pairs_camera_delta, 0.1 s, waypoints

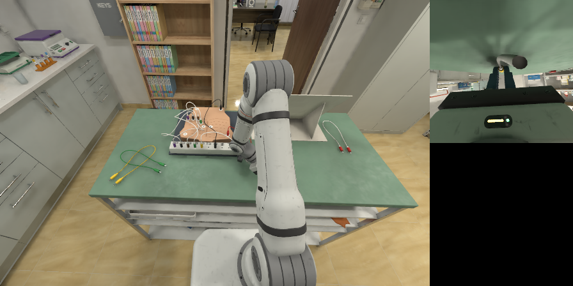R 273 143 779, 75 63 21, 40 -68 61, 12. Base. Head 0 48. Camera 690, 0 -67 -74

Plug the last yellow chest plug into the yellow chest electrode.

position x=-5 y=-12 z=-9 rotation rx=-0.4 ry=+0.0 rz=+0.3 grip=-11 | base forward=+0 left=+0 turn_left=+0.1 | head pan=-0.4 tilt=+0.0
